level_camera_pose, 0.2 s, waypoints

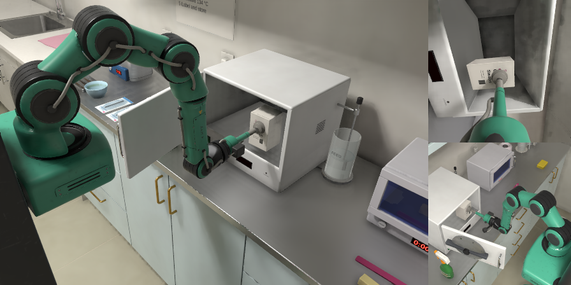R 158 595 985, 70 -1 72, 0 -100 -1, 0. Camera 804, 1 55 83, 100 -2 0
R540649496570499572500400499000

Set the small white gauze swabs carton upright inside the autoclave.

R546654507568500573500400500000
